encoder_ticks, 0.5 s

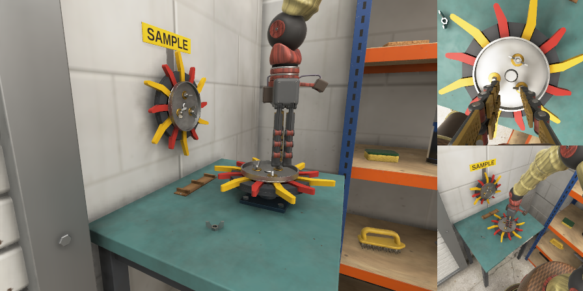R joints 22 17 39 94 0 30 -39, 512 -194 118, 0 -1 -100, 31 -95 1, 35. Torso joints 317. Base. Camera 430 372 260, 39 -90 -21, -92 -39 0
2298,2241,2489,3121,2043,2386,1599,35,317,0,0,2048

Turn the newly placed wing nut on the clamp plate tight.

2323,2248,2496,3119,2046,2373,1572,35,317,0,0,2048
